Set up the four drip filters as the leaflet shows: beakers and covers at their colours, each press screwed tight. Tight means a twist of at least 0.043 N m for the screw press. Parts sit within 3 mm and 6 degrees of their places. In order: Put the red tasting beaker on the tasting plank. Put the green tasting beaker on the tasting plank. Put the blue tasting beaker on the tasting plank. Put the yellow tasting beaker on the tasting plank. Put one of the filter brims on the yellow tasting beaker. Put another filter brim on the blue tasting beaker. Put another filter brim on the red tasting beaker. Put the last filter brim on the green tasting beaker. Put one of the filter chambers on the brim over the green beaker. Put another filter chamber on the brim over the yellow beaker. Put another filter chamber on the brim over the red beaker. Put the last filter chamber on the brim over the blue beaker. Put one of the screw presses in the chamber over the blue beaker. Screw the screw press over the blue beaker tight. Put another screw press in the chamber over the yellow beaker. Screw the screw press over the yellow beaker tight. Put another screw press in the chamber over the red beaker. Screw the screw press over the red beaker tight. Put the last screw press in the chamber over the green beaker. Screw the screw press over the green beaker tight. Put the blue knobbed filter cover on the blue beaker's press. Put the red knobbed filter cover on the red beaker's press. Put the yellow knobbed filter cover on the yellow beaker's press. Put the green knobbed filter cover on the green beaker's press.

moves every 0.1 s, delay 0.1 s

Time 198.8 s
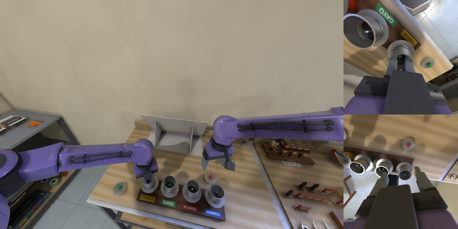C535 R544618322500600500598500519074e601526274 L472645322501600499411500454022e403563283

L499500500499422500500e512477499
L499500500499421500500
L500500500500421500500e515475498
L500499500500430501485
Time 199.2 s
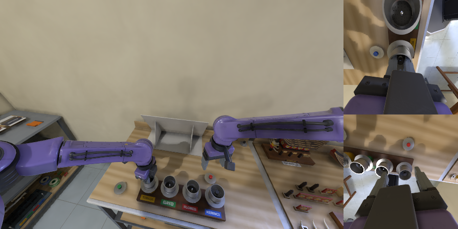C535 R544618322500600500598500519074e601526274 L472645321502600499477500403022e407555283

L500499500500453501500
L500500500500475500500
hold
L500501500500502500500
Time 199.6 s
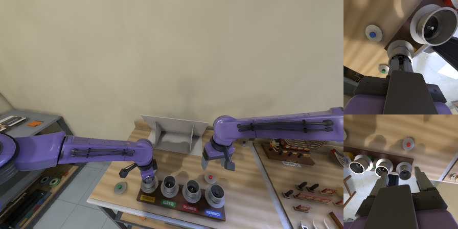C535 R544619322500600500598500519074e601526274 L472645320501600500538500407015e411549282

L500504500500515500500
L500507500500530500500e492516503
L500507500500548500500e487522503
L500506500500561500500e486525503
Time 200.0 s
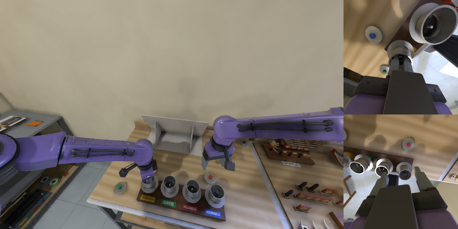C535 R544619322500600500598500519074e601526274 L472645320501600500528500404015e410550283

L500506500500569500500e486527503
L500506500500572500500e487527502
L500506500500573500500e488527502
L500506500500573500500e489526501
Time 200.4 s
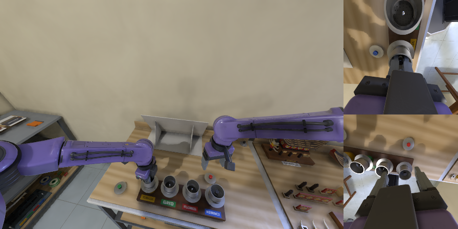C535 R544619322500600500598500519074e601526274 L472645321501600499460500408015e406558283

L500506500500573500500e490526501
L500506500500573499500e491524500
L500506500500573499500e492524500
L500500501500486500500e502496500
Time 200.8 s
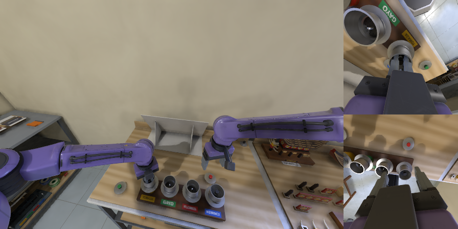C535 R544618322500600500598500519074e601526274 L473645322500600499407500464015e403565284

hold
hold
hold
hold
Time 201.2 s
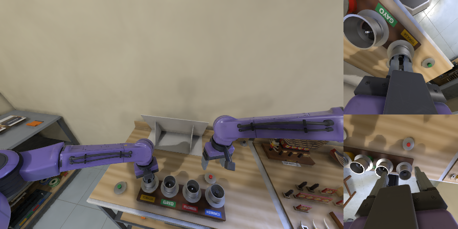C535 R544618322500600500598500519074e602526274 L473645322501600499409500459015e403564283

hold
L499501500500500500514
L499501500500500500507
hold
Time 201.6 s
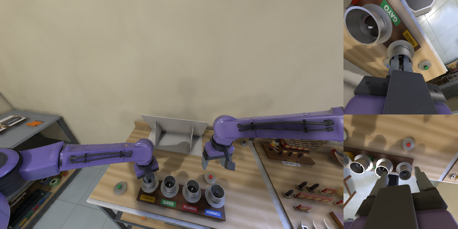C535 R544618322500600500598500519074e601526274 L473645322501600499412500453020e403563283

hold
hold
hold
R505497512501497500464 L500486500
R511494525501493500500 L500470500500499500500
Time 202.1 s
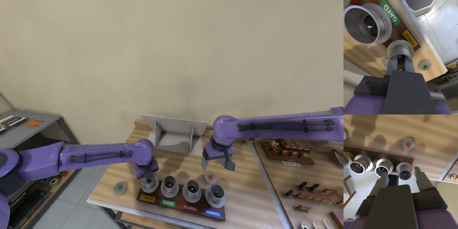C535 R544618322500600500598500519071e601526273 L473645322501600499412500453022e403564283

R518494543502488501500 L497451499500491500500
R523497555503484501500e509520520 L491441497500481501500e492465483
R527499564504482501500e508524524 L480439492500472500500
R529501567504481501500e506526527 L467442487500466500500
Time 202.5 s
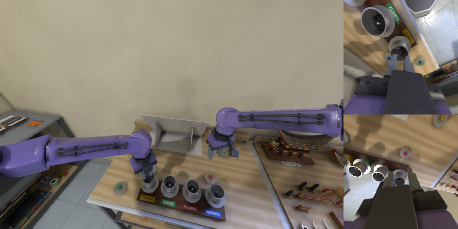C535 R549617335498600502595501531038e603529277 L471630321501600499418500443022e402556280

R529501568504481501500e502525527 L454452482500464500500
R528500568504481501500e498525528 L445461479499463500500
R527500569504481501500 L439470477499463500500
R528500571504481502500 L435476477499462500500
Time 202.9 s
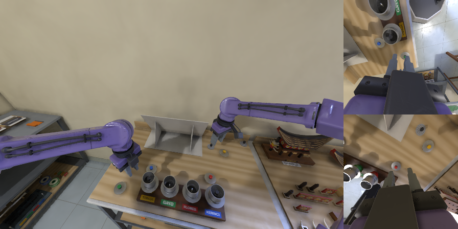C535 R559617357496600505586501550038e604537286 L457615316501600500445501416022e393547268

R527500571504481502500 L434481476499462501500
R527501568504482502500 L434484476499462501500
R524512561504483502500 L435485476499462501500e468515443
R520526551504485502500 L436486476499463500500
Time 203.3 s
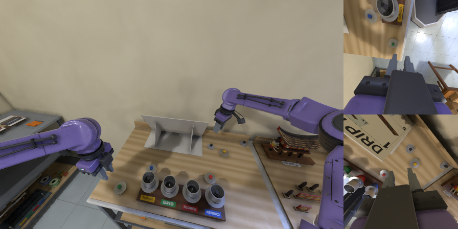C535 R567617379493600506574501567038e599545296 L436609308501600501483501401022e381545249

R515545537503489502500 L440486477499465500500
R509558525503492501500 L446488480499469500500
R505568515 L457491485499476501500
R502572510502497500500e493540514 L469494489499482501500
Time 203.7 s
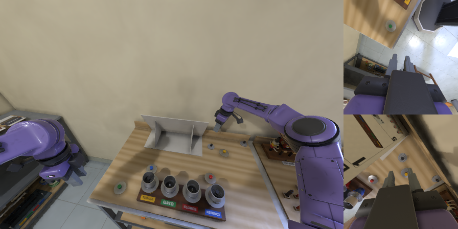C535 R573631390490599507565501576038e593557306 L417604300502600501521501402022e372553232

R501570506e493538511 L481497494
R501564504501498500500
R500550502
R499535501
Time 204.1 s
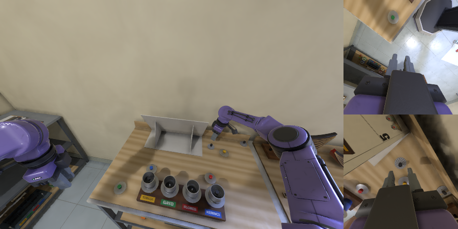C535 R573652392490599508564501577038e590569310 L411603298501600501532500405022e370557226

R499519500
R499509500
hold
hold
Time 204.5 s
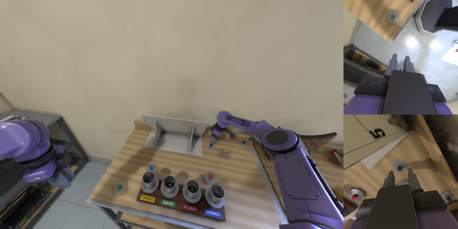C535 R573659393490599508563500577038e588574311 L411603298501600501532500405022e370557226

hold
hold
R498511500
R496522500500500501500
R496531501
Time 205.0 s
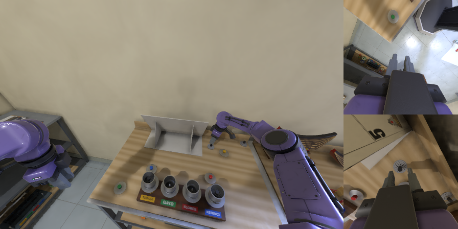C535 R572660393490599508563500578038e588574312 L411603298501600501532500405022e370557226

R497530502
R499523501
R499514500501500500462
hold
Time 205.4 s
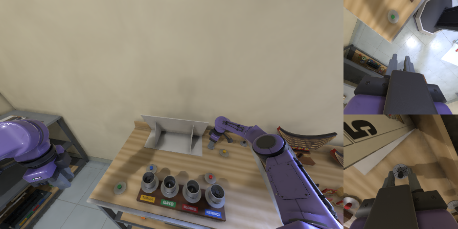C535 R571669393489599508563501578038e584581312 L411603298501600501532500405022e370557226

R500502500501499500500
hold
hold
hold
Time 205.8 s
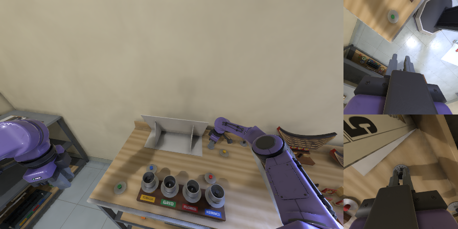C535 R571670393489599509562500578015e584581313 L411603298501600501532500405022e370557226

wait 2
R500487500500498500500
R500470500500496500500
R499449500500491500500
R499434498500486500500 L500499499
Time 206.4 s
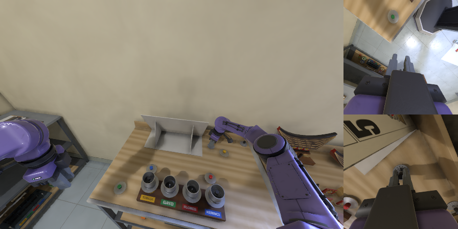C535 R571667393488599509561500579015e585579312 L411603298501600501532500405022e370557226

R499426496499482500500
R498423495499480500500e512467491
R498423494499479500500e511470489
R497423493499479500500e509473489
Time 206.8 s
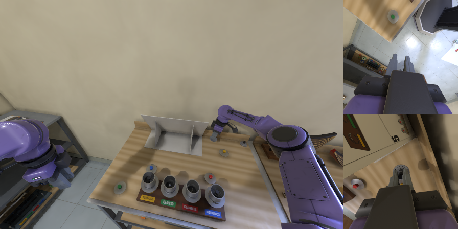C535 R571646392487599507547500588015e590567310 L411603298501600501532500405022e370557226

R496424491500479500500e506472490
R494424488500479500500e503471491
R491426485499479500500e501472490
R488427481499479500500e501473489
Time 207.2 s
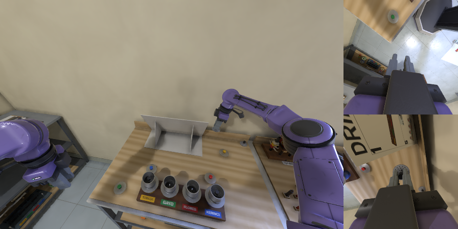C535 R570622390486599504526500597015e592558306 L411603298501600501532500405022e370557226

R484433474499479500500
R479440465499479500500
R473456453499479500500
R468472443499479500500
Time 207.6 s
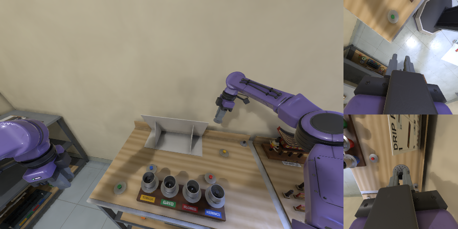C535 R566600383486599500504500600015e594549302 L411603298501600500532500405022e370557226

R464486437499479500500
R462494434499479500500e527494474
R461498433499479500500e524498477
R460500432499479500500
